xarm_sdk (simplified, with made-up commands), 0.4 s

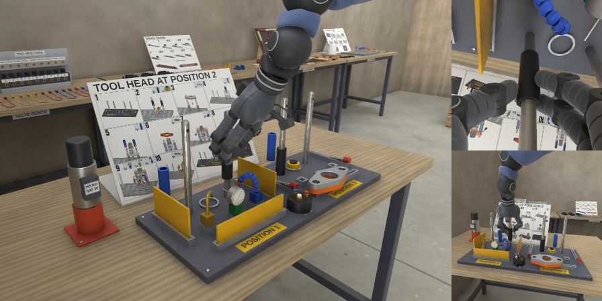R 796 -88 933, 47 18 -87, -35 94 0, 16, tips 0 -20 176, 15 18 178, -15 19 178. Base. Camera 180 291 1213, 80 -48 -36, -51 -86 0
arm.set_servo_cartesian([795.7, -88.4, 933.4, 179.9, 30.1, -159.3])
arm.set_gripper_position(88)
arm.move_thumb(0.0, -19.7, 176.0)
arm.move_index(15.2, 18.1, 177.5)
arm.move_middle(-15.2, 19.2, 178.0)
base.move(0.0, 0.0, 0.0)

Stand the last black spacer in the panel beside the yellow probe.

arm.set_servo_cartesian([795.6, -89.2, 1030.6, 180.0, 29.8, -159.3])
arm.set_gripper_position(5)
arm.move_thumb(0.0, -10.7, 173.1)
arm.move_index(15.2, 12.1, 175.6)
arm.move_middle(-15.2, 10.7, 175.0)
